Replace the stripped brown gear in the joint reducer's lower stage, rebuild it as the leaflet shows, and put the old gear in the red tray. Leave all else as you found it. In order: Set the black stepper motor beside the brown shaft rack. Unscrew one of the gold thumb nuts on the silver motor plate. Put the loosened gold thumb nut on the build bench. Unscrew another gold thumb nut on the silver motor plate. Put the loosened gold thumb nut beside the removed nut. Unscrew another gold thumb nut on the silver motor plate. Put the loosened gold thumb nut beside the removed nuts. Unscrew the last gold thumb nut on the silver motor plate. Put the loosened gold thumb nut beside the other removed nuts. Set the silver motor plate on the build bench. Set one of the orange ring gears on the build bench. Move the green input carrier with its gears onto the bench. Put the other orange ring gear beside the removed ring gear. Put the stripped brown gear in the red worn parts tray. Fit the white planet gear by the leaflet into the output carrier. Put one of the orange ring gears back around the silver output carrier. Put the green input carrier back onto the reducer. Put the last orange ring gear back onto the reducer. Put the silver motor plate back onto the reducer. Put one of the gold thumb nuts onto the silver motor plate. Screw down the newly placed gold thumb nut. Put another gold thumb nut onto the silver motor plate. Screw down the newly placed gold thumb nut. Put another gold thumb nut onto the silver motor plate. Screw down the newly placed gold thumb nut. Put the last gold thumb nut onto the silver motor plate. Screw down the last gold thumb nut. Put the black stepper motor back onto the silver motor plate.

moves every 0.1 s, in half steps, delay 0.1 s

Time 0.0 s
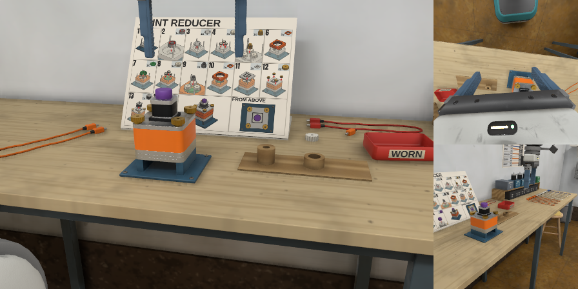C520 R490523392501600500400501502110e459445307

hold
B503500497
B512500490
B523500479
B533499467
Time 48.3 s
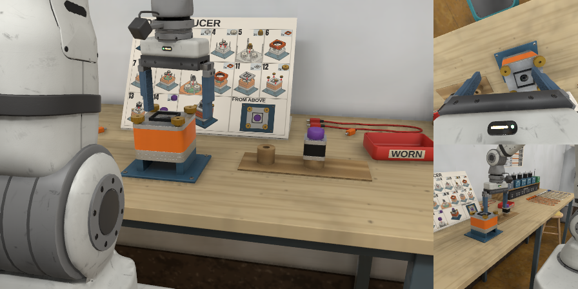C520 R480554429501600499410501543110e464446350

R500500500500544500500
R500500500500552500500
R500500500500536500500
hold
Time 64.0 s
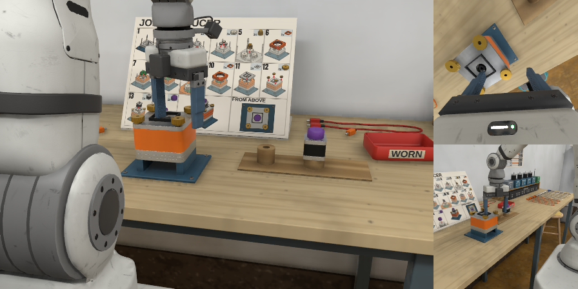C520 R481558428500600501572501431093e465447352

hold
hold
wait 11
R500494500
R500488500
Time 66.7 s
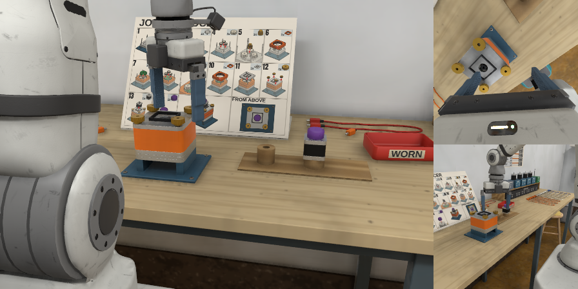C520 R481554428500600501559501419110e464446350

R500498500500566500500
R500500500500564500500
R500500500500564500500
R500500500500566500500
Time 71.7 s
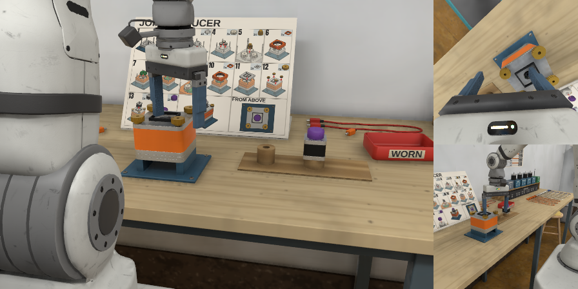C520 R480557429500600499428501569095e465447352

R500500498500500500496
R500500498500500500496
R500500500500500500496
R500500502500500500496
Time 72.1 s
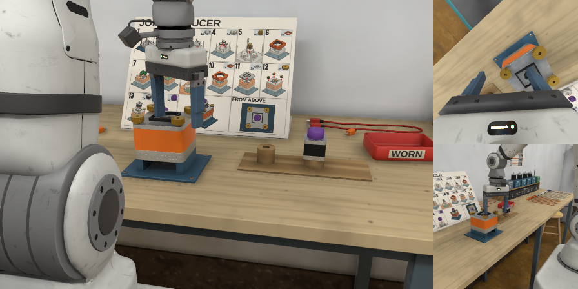C520 R480557429500600499428501569087e465447352

R500498500500500500496
R500500498500500500496
R500500500500500500496
R500500500500500500496
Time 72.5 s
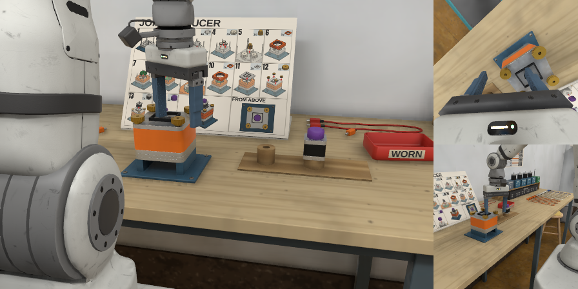C520 R480557429500600499428501569079e465447352

R500498500500500500496
R500500500500500500496
R500500500500500500496
R500500500500500500496
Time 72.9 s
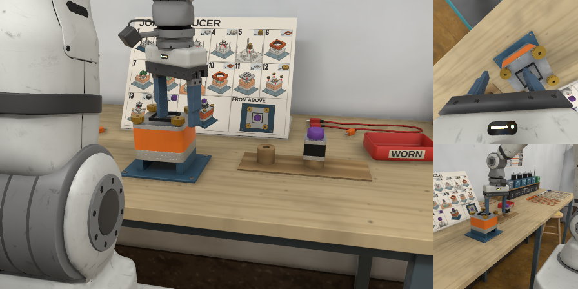C520 R480557429500600499428501569071e465447352

R498498500500500500496
R500500500500500500496
R500500500500500500496
R500500500500500500496
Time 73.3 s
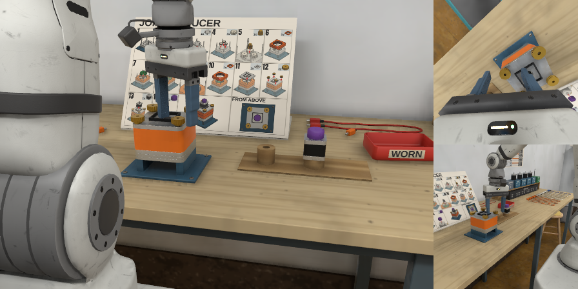C520 R480557429500600499428501569063e465447352

R500500500500500500496
R500500500500500500496
R500500500500500500496
R500498500500500500496
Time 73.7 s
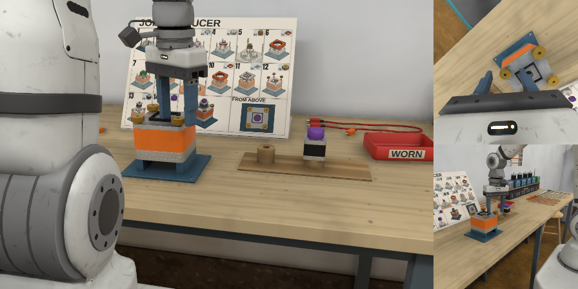C520 R480558429500600499428501569055e465447352

R500498500500500500496
R500500500500500500496
R500500498500500500496
R500500500500500500496
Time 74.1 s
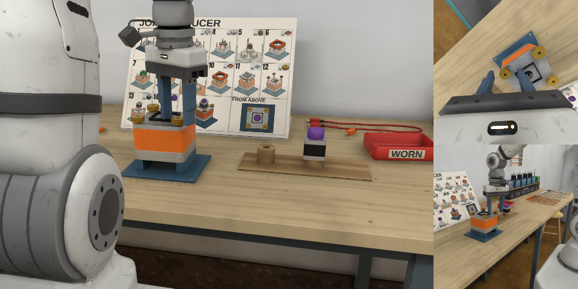C520 R480557429500600499428501569047e465447352

R500500500500500500496
R500500500500500500496
R500500500500500500496
R500500500500500500496
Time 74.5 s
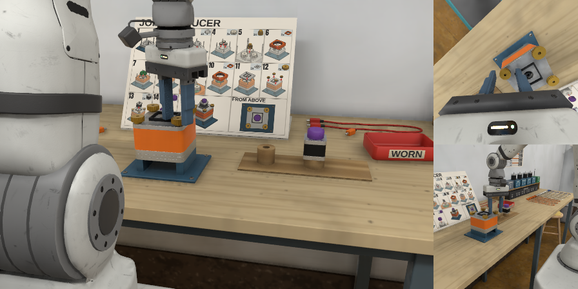C520 R480557429500600499428501569039e465447352

R500500500500500500496
R500500500500500500496
R500498500500500500496
R500498500500500500496
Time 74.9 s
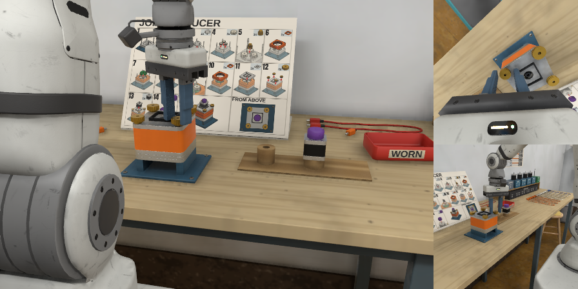C520 R480558429500600499428501569031e465447352

R500500500500500500496
R500500500500500500496
R500500500500500500496
hold
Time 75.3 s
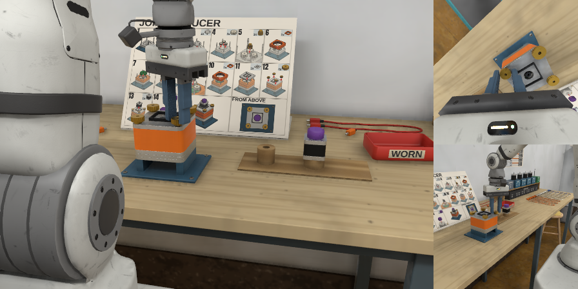C520 R480557429500600499428501569025e465447352

R498500500500500500496
hold
R498500500500500500496
hold
R500500500
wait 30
R500500500500490500500
R500500500500472500500
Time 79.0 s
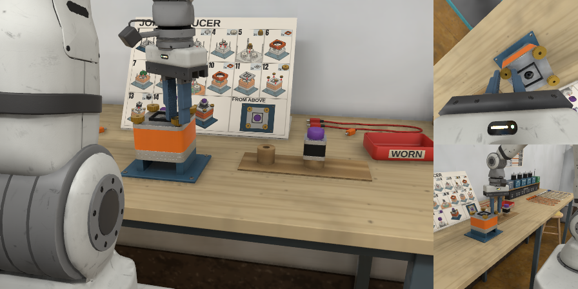C520 R480557429500600499428501569024e465447352

R500500500500458500500
R500500500500452500500
R500500500500450500500
R500500500500450500500
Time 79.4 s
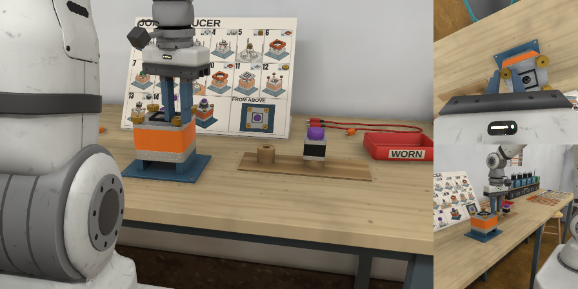C520 R480557428501600499411501545024e465447352

R500500500500462500500
R500500500500480500500
hold
hold
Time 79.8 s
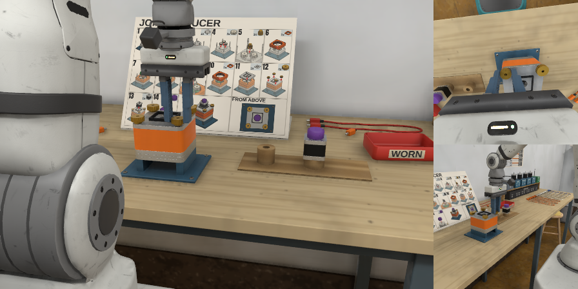C520 R480557428501600499403501524024e465447352

hold
hold
R500498500
hold
R500496500
R500500500
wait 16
R500500500500500500540
R500500500500500500540
R500500500500500500540
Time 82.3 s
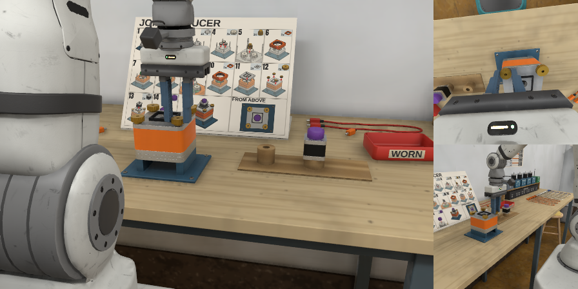C520 R480557428501600499403501524028e465447352

R500500500500500500540
R500500500500500500540
R500500500500500500540
R500498500500500500540
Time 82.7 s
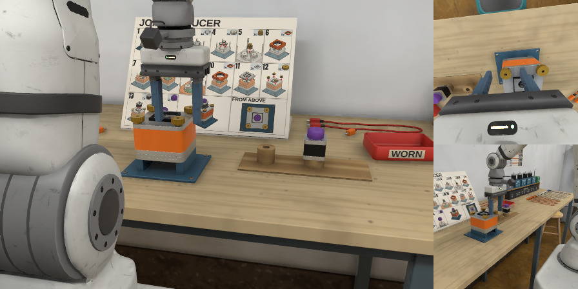C520 R480557428501600499403501524064e465447352

R500498500500500500540
R500500500500500500532
R500500500
hold
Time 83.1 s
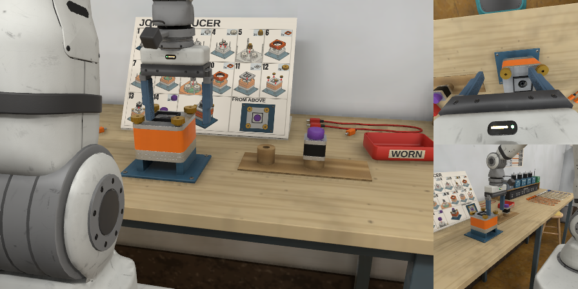C520 R480557429501600499403501524100e465447352

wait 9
R500500500500500500496
hold
hold
hold
